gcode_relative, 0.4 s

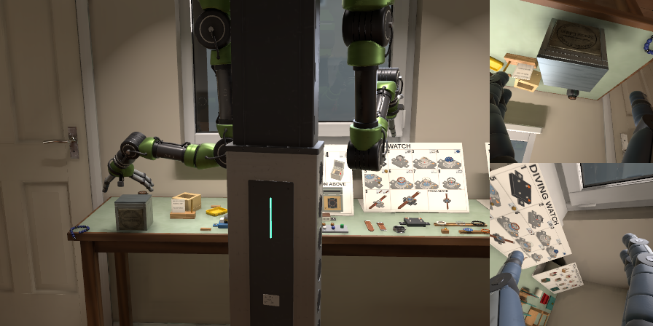R 562 -315 411, 91 -18 -36, 35 -7 93, 126, tips 0 -75 146, 12 74 147, -12 74 147. L 188 623 166, 57 12 -81, -28 96 -5, 126, tips 0 86 139, 12 -85 140, -12 -85 139. Base. Camera -1446 -292 656, 94 27 -21, 27 -96 -2

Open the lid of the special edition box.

T2 G91 G1 X-16.4 Y-4.6 Z-3.0 A0.5 B-2.2 C-0.1 S126.1
T2 M100 (index) 0.0 -1.0 -0.9
